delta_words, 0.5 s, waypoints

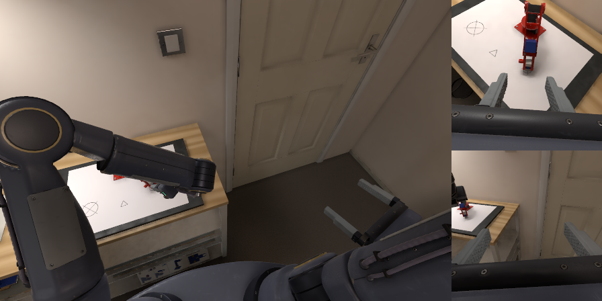R 286 466 237, -54 19 82, 82 -8 56, 110. L -202 590 364, -64 68 37, 50 0 87, 56. Base. Camera 739, 0 77 63, 100 0 0

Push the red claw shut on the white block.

done
